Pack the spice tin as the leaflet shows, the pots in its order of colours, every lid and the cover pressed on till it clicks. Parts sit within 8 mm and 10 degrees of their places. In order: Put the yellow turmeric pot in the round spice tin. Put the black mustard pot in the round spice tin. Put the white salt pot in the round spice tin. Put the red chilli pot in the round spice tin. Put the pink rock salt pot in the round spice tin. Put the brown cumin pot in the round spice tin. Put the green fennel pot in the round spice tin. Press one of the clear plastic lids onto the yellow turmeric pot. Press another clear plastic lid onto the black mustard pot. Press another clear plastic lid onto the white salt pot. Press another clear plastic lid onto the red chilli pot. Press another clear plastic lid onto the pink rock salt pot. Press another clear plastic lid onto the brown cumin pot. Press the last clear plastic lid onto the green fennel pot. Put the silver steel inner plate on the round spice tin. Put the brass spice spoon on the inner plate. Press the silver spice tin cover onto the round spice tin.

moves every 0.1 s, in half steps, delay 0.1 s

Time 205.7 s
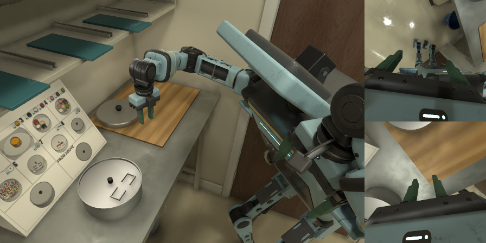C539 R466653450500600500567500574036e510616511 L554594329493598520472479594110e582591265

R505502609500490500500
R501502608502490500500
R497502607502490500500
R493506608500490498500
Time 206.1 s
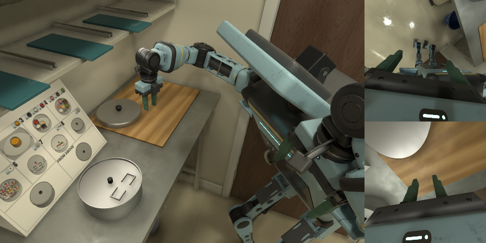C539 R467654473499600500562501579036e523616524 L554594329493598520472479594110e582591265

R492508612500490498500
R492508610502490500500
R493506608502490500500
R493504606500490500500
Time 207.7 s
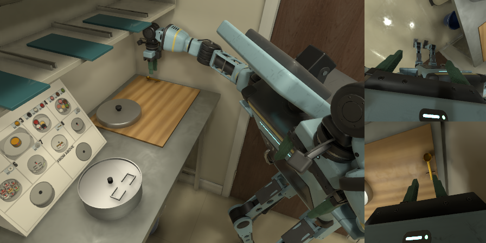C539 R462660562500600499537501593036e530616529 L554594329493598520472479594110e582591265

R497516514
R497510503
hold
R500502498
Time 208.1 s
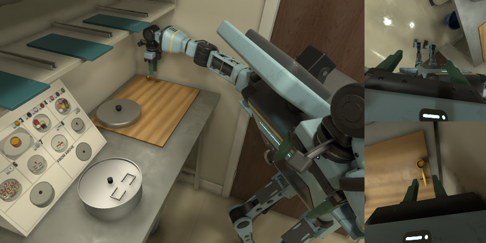C539 R461664567500600500536500593036e526617526 L554594329493598520472479594110e582591265

hold
hold
hold
R499506496500502500482
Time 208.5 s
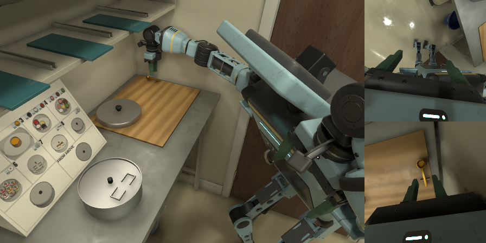C539 R461664566500600500536500593036e527617527 L554594329493598520472479594110e582591265

R498512493
R497520495
R497526497
R499530498
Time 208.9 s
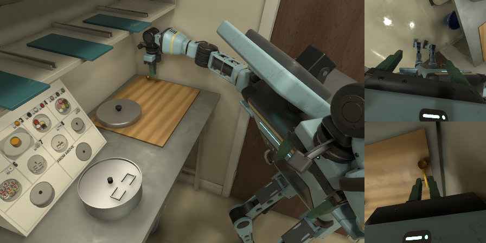C539 R461667565500600500537500593018e528618527 L554594329493598520472479594110e582591265

R500530498
R500524500
R500516500
hold
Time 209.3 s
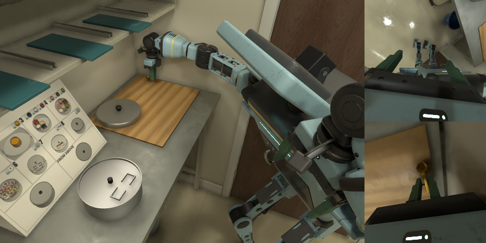C539 R461673565500600500537500593018e528619528 L554594329493598520472479594110e582591265

hold
hold
R500500500500500500482
hold
hold
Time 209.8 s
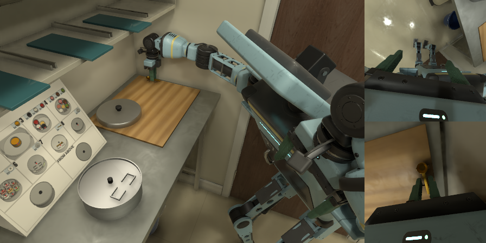C539 R461673565500600500537500593010e528620528 L554594329493598520472479594110e582591265

hold
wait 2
R500492500
R500482500
R500468500
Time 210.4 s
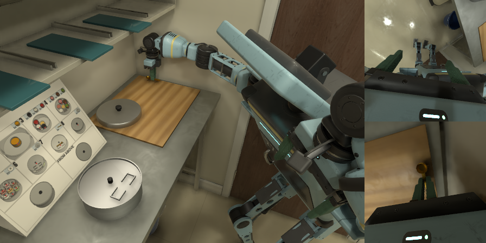C539 R461672565500600500537500593007e528619528 L554594329493598520472479594110e582591265

R500456500
R500454500
R500462500
R498474500
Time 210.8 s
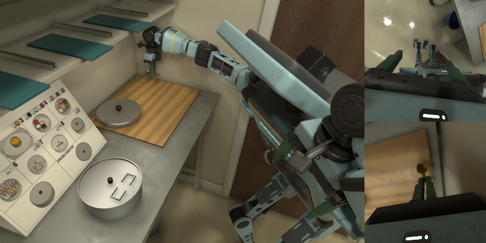C539 R461663565500600500537500593007e528617527 L554594329493598520472479594110e582591265

R498484500
R500492500
hold
hold
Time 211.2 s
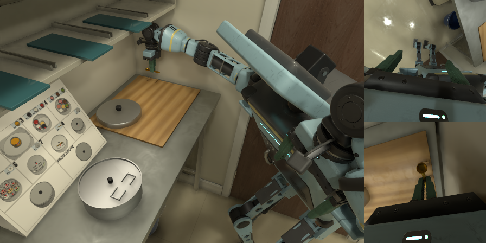C539 R461660565500600500537500593007e527616526 L554594329493598520472479594110e582591265

R501500490500504500500
R503498474500508500500
R505498450500512500500
R506498427500516500500
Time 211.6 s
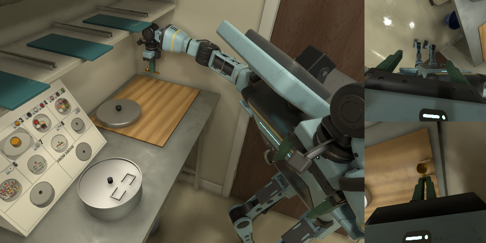C539 R461660561500600500540500592007e529617528 L553594329493598520472479594110e582591265

R509496407500522500500
R513494394498526500500
R514494388498526500500
R513492386498526500500
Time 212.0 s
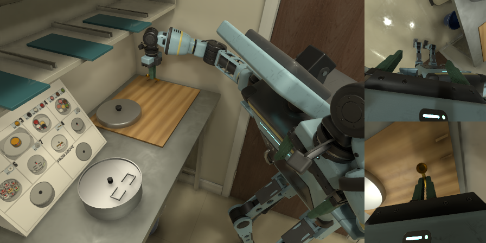C539 R463659541500600501555499584007e538618533 L554594329493598520472479594110e582591265

R513490384498526500500
R513488386498526500500
R513490386498526500500
R512492388498528500500
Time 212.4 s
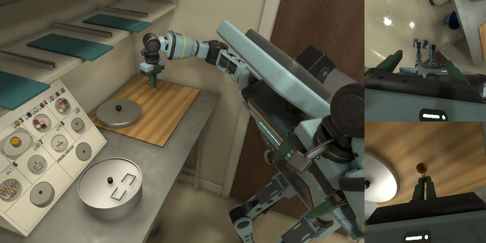C539 R466657517500600501570499572007e540617534 L554594329493598520472479594110e582591265

R512490388498528500500
R512490389498526500500e467494483 Le500502500
R511492387498526500500
R511492387498526501500
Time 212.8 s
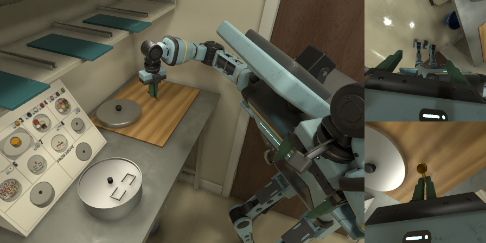C539 R469655490500600500584500554007e532617530 L554594329493598520472479594110e582592265

R514496388500526500500
R514496390500526500500
R508492388498526500500
R502490389498526500500e437490447
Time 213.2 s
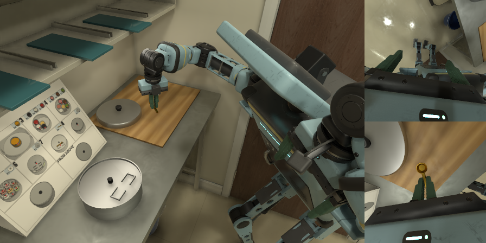C539 R471654469500600501592500540007e524617525 L554594329493598520472479594110e582592265

R496494387500528500500e435486438
R495496385500528500500
R492498386500526500500
R489498390500526500500
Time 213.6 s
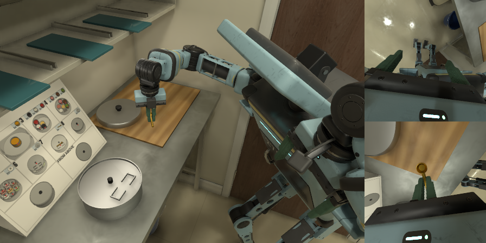C539 R471653445500600501598500520007e510615511 L554594329493598520472479594110e582591265

R485498391498528501500
R482498394498528501500e455490416
R478500393500526500500e458486405
R477500397500524500500
